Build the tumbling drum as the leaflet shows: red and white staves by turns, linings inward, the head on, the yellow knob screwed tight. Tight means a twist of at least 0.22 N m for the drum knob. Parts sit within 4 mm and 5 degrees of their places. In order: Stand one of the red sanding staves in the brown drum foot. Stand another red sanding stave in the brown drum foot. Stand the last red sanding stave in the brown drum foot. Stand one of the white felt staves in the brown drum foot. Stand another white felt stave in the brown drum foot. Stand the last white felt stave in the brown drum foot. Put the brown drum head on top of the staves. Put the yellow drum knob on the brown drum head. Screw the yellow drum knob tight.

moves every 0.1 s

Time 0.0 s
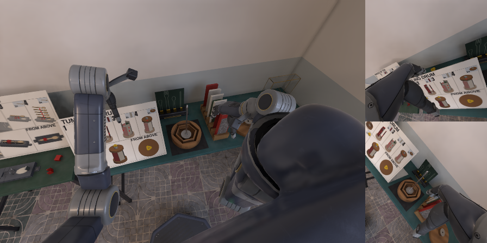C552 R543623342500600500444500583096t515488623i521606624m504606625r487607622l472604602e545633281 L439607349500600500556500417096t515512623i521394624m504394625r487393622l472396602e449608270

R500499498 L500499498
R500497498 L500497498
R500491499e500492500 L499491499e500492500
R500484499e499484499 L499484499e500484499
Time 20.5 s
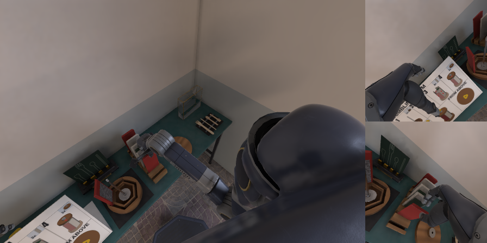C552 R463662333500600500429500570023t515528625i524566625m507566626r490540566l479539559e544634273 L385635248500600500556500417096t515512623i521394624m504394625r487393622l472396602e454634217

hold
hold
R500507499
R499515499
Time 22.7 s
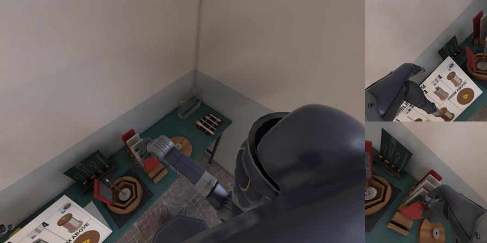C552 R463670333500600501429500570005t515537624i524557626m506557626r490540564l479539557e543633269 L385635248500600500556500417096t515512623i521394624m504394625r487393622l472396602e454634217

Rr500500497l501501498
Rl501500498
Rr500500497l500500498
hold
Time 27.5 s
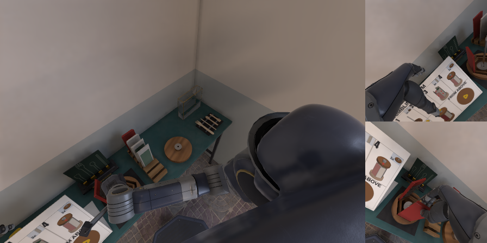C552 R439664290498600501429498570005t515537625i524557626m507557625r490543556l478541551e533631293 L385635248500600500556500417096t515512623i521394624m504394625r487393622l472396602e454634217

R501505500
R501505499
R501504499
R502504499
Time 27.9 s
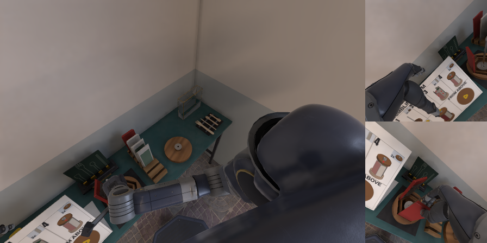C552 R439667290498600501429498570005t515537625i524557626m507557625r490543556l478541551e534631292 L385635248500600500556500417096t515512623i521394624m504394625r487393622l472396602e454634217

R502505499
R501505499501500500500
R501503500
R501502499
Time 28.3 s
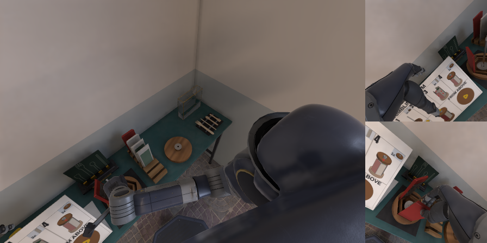C552 R439668290498600502429497570005t515537625i524557626m507557625r490543556l478541551e534631291 L385635248500600500556500417096t515512623i521394624m504394625r487393622l472396602e454634217

R501502499
hold
hold
R501499499500500500500
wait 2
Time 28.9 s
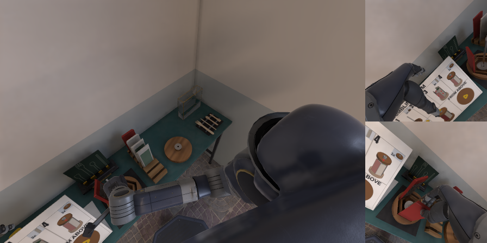C552 R439668290498600502429497570005t515537625i524557626m507557625r490543556l478541551e534631291 L385635248500600500556500417096t515512623i521394624m504394625r487393622l472396602e454634217

R501500500
R501499499
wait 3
R501500500t501509497i499495498m499496499
Rt500503499i500498499m500499499
Rt500499500i500501500m500501500
Rt500498500i500502500m500502500
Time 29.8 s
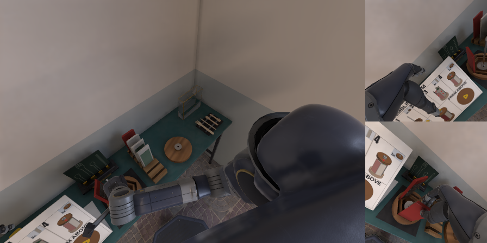C552 R439668290498600502429497570008t515535625i524558626m506558625r490543556l478541551e534631291 L385635248500600500556500417096t515512623i521394624m504394625r487393622l472396602e454634217

Rt500497500i500504500m500503500
Rt500496500i500505500m500504500
Rt500493500i500507500m500506500r500499502l500500503
Rm500505500r500498506l500499503
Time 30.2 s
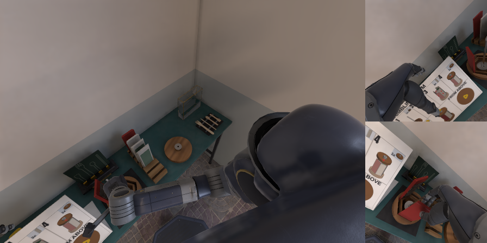C552 R439668290498600502429497570019t515530625i524564625m506563625r490542557l478541552e534631291 L385635248500600500556500417096t515512623i521394624m504394625r487393622l472396602e454634217

Rr500499504l501497504
Rt500499500l501498505
R501498500r501498503l500500503
R502493500r501498504l500500503
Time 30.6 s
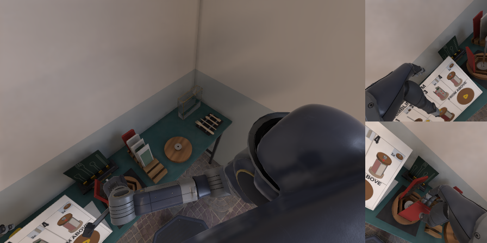C552 R439668290498600502429497570023t515528625i524566626m506566625r490540562l478539557e534631291 L385635248500600500556500417096t515512623i521394624m504394625r487393622l472396602e454634217

R502484499
R502468500r500500502l501500502
R501455503r499501502
R499460517
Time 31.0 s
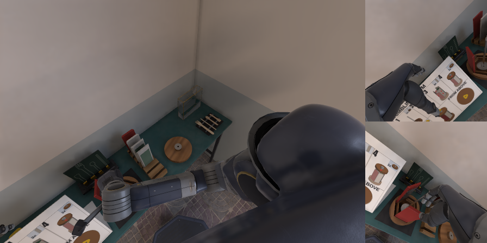C552 R439653291498600502429497570023t515528625i524566626m506566625r490540566l479539559e530630295 L385635248500600500556500417096t515512623i521394624m504394625r487393622l472396602e454634217

R497471534499500499500
R496485548e499492520
R496497555e504493518
R496502557e505494517
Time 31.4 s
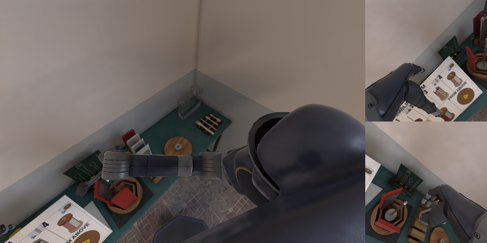C552 R437648313499600501429499570023t515528625i524566626m506566625r490540566l479540559e529627303 L385636248500600500556500417096t515512623i521394624m504394625r487393622l472396602e454634217

R496503556500500500500
R496503556
R495502556500500500500
R495502557
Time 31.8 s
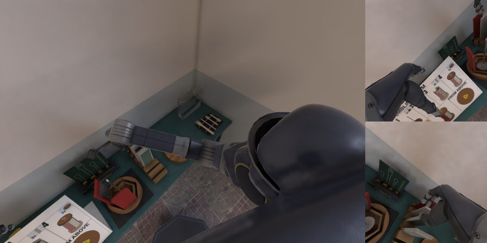C552 R435649338500600501429500570023t515528625i524566626m506566625r490540566l479540559e529623311 L385635248500600500556500417096t515512623i521394624m504394625r487393622l472396602e454634217

R495503556
R496505553500500500500e495484522
R497508547e494484519
R498517531e496492508
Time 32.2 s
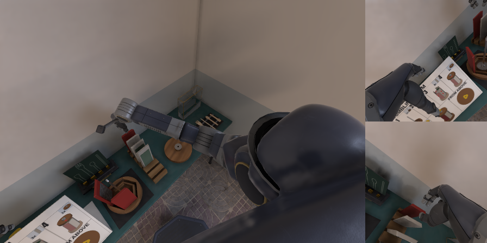C552 R433653361500600500429500570023t515528625i524566626m506566625r490540566l479540559e526616320 L385635248500600500556500417096t515512623i521394624m504394625r487393622l472396602e454634216

R499525514
R500525504
R501519499
R501510498
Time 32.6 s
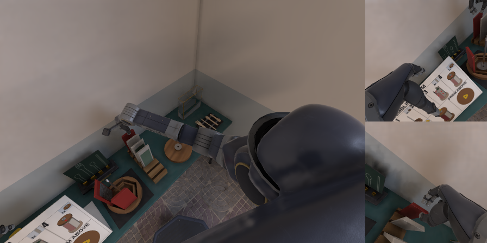C552 R432662363500600500429500570023t515528625i524566626m506566625r490540566l479540559e526616319 L385635248500600500556500417096t515512623i521394624m504394625r487393622l472396602e454634216

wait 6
R501499499
hold
hold
R500507499
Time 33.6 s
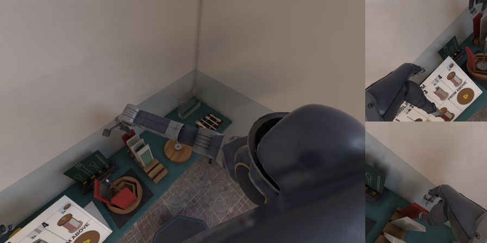C552 R432663363500600500429500570023t515528625i524566626m506566625r490540566l479540559e526617319 L385635248500600500556500417096t515512623i521394624m504394625r487393622l472396602e454634216

R499514500
R499517500499499500500
R500515499
R501508499
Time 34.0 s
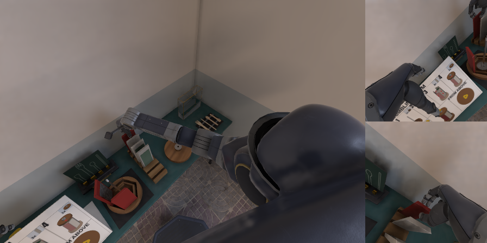C552 R432670363500600499428501570023t515528625i524566626m506566625r490540566l479540559e525617318 L385635248500600500556500417096t515512623i521394624m504394625r487393622l472396602e454634216

hold
hold
Rt500505500i499495500m500496500
Rt500506500m500495500
Rt500506500i500494500m500495500
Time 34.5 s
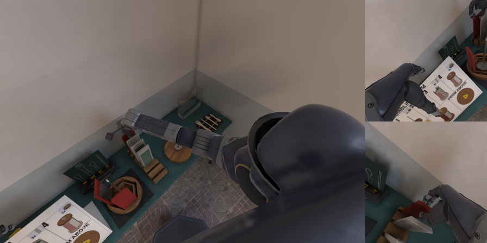C552 R432670363500600499428500570016t515531625i524563626m506563625r490540566l479540559e525617318 L385635248500600500556500417096t515512623i521394624m504394625r487393622l472396602e454634216

Rt500506500i500494500m500495500
Rt500506500i500494500m500495500
R501500499t500506500i500494500m500495500
Rt500501500i500499500m500497500
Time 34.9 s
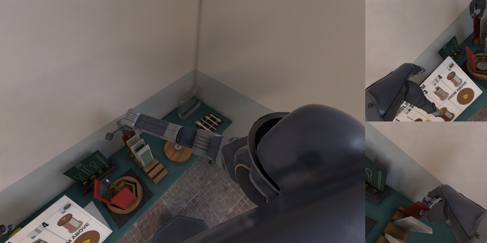C552 R432670363500600500428500570007t515535625i524558626m506558626r490540566l479540559e525617317 L385635248500600500556500417096t515512623i521394624m504394625r487393622l472396602e454634216

Rt501506498i499497499m500498499r500500499
Rt501511496i499495498m500497498r500500497l500500498
Rt501515495i499494497m499495497
Rt501513495r500500497l501500497
R501498500r500500497
